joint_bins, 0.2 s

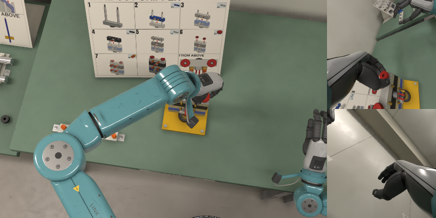R joints 40 49 -88 125 -81 -97 99, 450 -212 1026, 97 -19 -17, 17 -3 99, 33, tips 15 23 124, 21 71 125, 4 71 125. L joints 105 38 -100 99 93 -47 3, 521 79 1027, 0 0 -100, -53 85 0, 22, tips 16 -27 124, 21 -65 125, 4 -64 125. Torso joints 316. Base. Camera 177 212 1960, 32 -2 -95, -3 -100 1

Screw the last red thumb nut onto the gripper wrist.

128 128 128 128 128 128 128 89 128 128 128 128 128 128 128 128 128 101 118 166 95 165 89 28 21 128 128 128 128 128 128 128 128 128 128 128 128 128
